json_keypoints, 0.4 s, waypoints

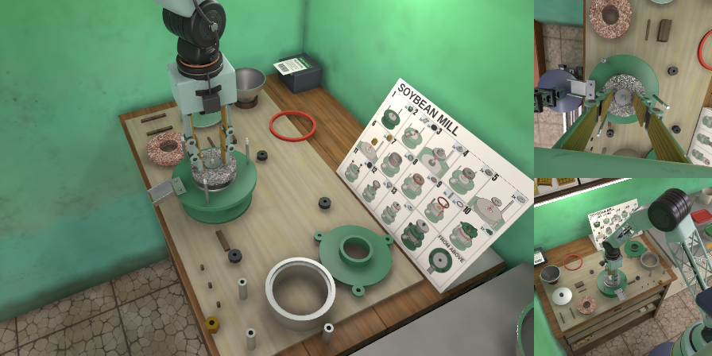R 668 251 157, 0 0 -100, 100 -4 0, 52. Base. Camera 463 -462 835, 31 62 -72, 90 -44 0
{"arm": {"points": [668.4, 250.7, 276.6, 632.2, 252.2, 156.6, 704.6, 249.4, 156.5]}, "base": [0.0, 0.0, 0.000]}

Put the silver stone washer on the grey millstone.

{"arm": {"points": [663.8, 241.8, 301.6, 627.9, 243.2, 181.5, 700.0, 240.5, 181.6]}, "base": [0.0, -0.7, 0.000]}
